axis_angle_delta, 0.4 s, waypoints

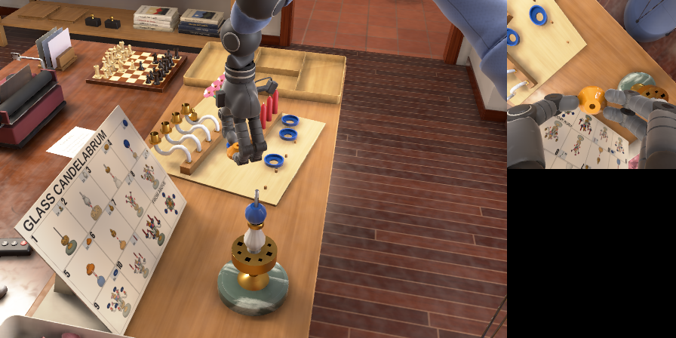R 548 -609 221, 0 -1 -100, 4 100 -1, 38, tips 0 -31 159, 15 30 161, -15 30 160. Base. Camera 961 223 861, -38 -71 -59, -89 46 3

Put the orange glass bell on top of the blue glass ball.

position: 4.0 13.7 8.1; rotation: 0.16 0.00 0.99 6.1; gripper: 2.4; thumb: 0.0 0.8 -0.3; index: 0.0 -0.8 -0.3; middle: 0.0 -0.7 -0.3
base: 0.0 0.0 0.0
